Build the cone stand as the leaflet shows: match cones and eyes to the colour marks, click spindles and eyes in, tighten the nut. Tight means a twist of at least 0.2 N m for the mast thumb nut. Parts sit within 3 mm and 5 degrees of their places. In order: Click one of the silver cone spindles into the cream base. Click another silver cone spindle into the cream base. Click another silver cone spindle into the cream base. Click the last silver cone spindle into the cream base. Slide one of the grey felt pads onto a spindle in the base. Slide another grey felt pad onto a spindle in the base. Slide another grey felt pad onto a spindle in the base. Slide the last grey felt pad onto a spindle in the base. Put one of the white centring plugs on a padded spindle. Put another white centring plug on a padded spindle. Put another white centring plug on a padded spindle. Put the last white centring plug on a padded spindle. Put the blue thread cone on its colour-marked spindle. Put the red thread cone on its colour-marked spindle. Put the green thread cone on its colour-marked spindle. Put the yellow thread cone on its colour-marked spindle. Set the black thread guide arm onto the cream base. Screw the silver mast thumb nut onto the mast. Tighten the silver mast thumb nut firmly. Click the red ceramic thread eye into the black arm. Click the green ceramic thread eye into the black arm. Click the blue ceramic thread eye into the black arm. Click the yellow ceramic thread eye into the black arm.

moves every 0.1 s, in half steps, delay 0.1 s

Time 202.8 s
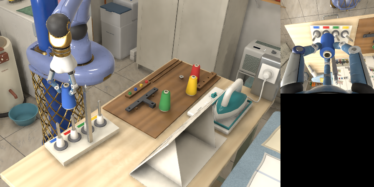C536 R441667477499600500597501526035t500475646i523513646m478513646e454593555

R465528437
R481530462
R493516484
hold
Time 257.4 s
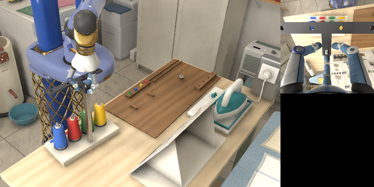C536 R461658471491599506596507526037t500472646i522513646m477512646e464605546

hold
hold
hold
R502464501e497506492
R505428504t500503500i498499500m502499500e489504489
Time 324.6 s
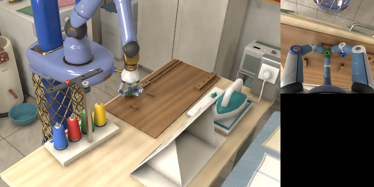C536 R499726554499600499582502558022t500481632i517510632m483510633e477592586

Rt500503500i496498500m504497500
Rt500503500i496498500m504497500
Rt500504500i496497500m505498500
Rt500500499i499499499m501500499
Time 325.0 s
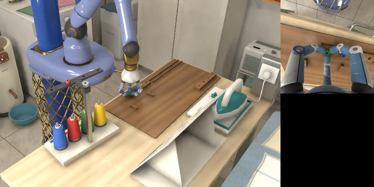C536 R498726554499600499582502558014t500485633i513508633m487507633e477592586

Rt500502498i496497497m505498497
Rt500505496i492495494m508495494
Rt500507496i490495493m510494493
Rm509495493
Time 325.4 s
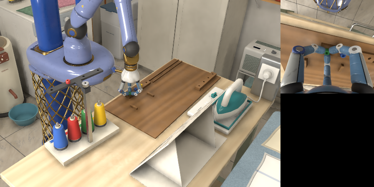C536 R498726554499600499582502558012t500485632i512507632m488507633e477592586

Ri492496494
Ri492495494
R500498500
R500494500m508495494
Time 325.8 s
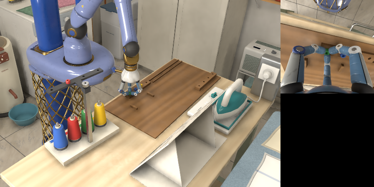C536 R498726554499600499582502558010t500486632i511507632m489506632e477592586

R500490500
R500488500
R499484502
R500476500
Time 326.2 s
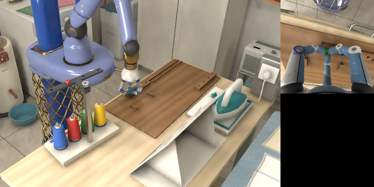C536 R499724554499600499582502558010t500486632i511506632m489506632e476591587

R500478500
hold
R500498500
hold
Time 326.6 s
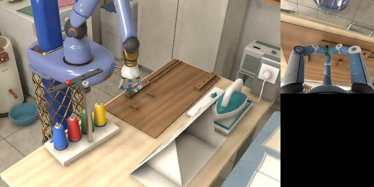C536 R499720554499600499582501558010t500486632i511506632m489506632e473589589

hold
R495466496
R491430490500502500500
R480410479500506500500t500506496m507494494
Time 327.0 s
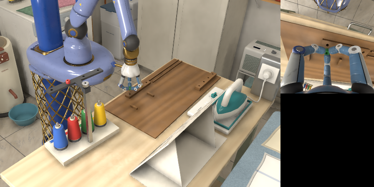C536 R498716553499600499582501557010t500486632i511506632m489506632e471588590

R471406465500510500500
R463408453500512500500
R456414448500514500500
R455418446501514503500
